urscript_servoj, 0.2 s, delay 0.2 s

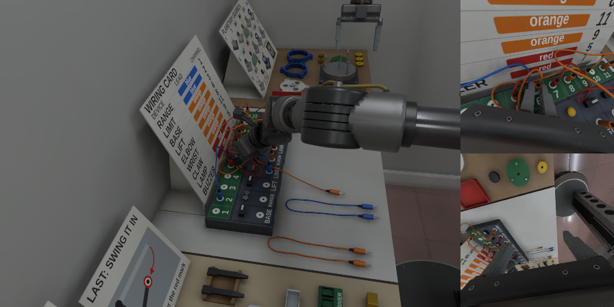R joints 143 75 -130 122 -74 34 51, 379 -392 245, 0 42 -91, -100 0 0, 100. L joints 92 -1 -124 73 -25 -23 -47, 700 -60 67, 63 -36 -69, -49 -87 0, 11. Torso joints 710. Base. Camera 469 762 739, 23 -75 -63, -97 -23 -8
servoj([2.4952, 1.3079, -2.2679, 2.1374, -1.2852, 0.5922, 0.8894]) # right
rq_move(23) # right
servoj([1.5998, -0.0089, -2.1578, 1.2759, -0.4405, -0.3973, -0.8172]) # left
rq_move(228) # left
set_torso([0.710])
set_base([0.000, 0.000, 0.0000])

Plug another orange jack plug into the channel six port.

servoj([2.4856, 1.2989, -2.2714, 2.1235, -1.2783, 0.5934, 0.8825]) # right
servoj([1.5598, -0.0215, -2.1726, 1.2289, -0.4138, -0.3864, -0.8407]) # left
rq_move(255) # left
set_base([0.000, 0.000, -0.0001])
